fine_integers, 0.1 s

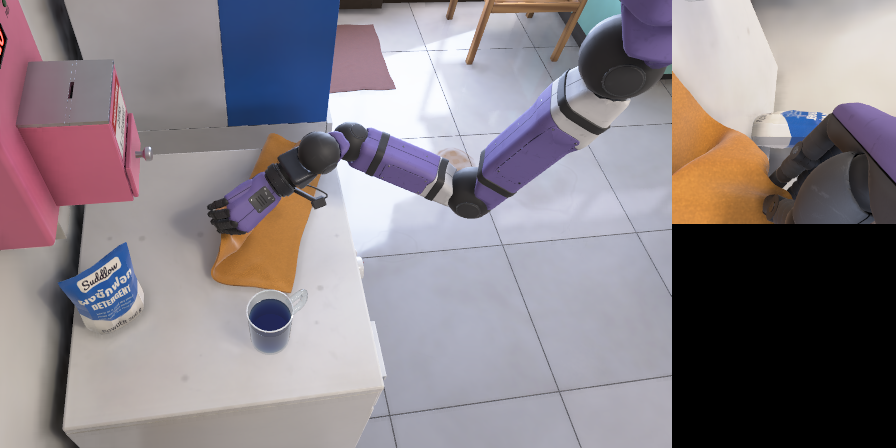R 578 -55 97, 65 -28 -71, 52 85 14, 0, tips 15 39 121, 22 54 121, 3 50 124, -13 48 120, -27 49 106. Base. Camera 533 587 1009, -15 -56 -81, -99 14 9
57844,-5519,9668,7032,22551,-998,0,1537,3905,12131,2153,5395,12086,295,5000,12419,-1267,4756,11975,-2676,4901,10581,0,0,0

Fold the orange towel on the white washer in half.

56858,-5077,10499,5887,21193,-1159,0,2176,7760,9653,1900,2902,10856,576,3501,11565,-1266,4843,11971,-2660,4881,10634,2,-27,0
